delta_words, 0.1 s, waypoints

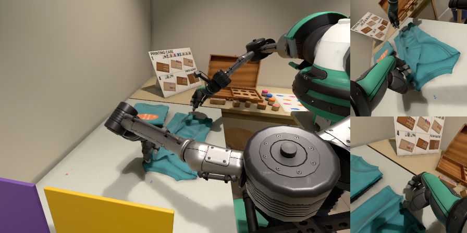R 112 379 842, -37 93 -2, -8 0 100, 34, tips 15 22 124, 21 71 125, 4 72 125, -13 72 122, -28 74 109. L -61 395 468, 2 100 5, -35 5 -94, 28, tips 15 -25 125, 21 -67 125, 4 -68 126, -13 -68 122, -28 -70 109. Base. Camera 438, 2 47 88, 100 -5 0

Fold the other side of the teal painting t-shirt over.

R right 15 up 14 near 4 cw 3 tipright 8 open 1t500499500i500500500m500500500r500500499l500499500 L right 27 up 14 near 12 cw 1 close 1t500499500i500500500m500500500l500501500 B501499500
